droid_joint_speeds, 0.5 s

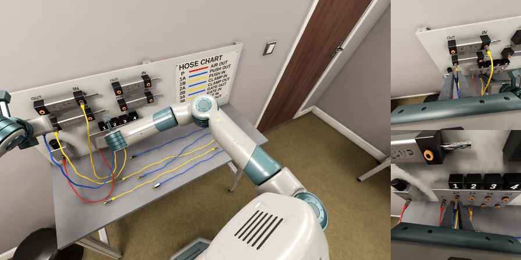R joints 101 -3 -109 80 -124 63 -76, 770 167 145, 70 14 -70, -1 -98 -21, 14. L joints 129 56 -107 110 -101 70 -124, 697 334 380, 71 -1 -70, -1 -100 0, 14. Torso joints 681. Base. Camera 111 124 868, 54 -38 -75, -52 -85 6

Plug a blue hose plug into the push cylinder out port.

[-0.01, 0.00, 0.00, -0.04, 0.01, -0.02, -0.03, 1.00, 0.00, 0.00, 0.00, 0.00, 0.00, 0.00, 0.00, 1.00, 0.000, 0.000, 0.000, 0.000]
